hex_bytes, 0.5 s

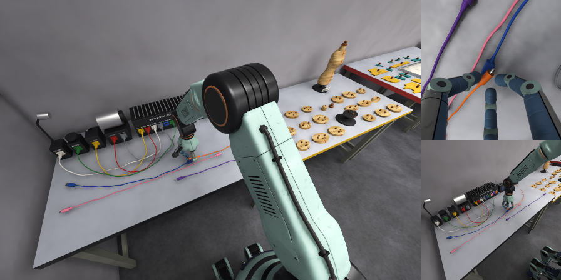R -97 644 476, 0 100 5, -49 -4 87, 21, tips 0 -25 147, 13 8 147, -14 8 147. Base. Camera 681, 0 75 67, 100 0 0

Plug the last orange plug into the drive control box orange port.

7D07E47564A47306F0D9B800800800800800800800800800800800800
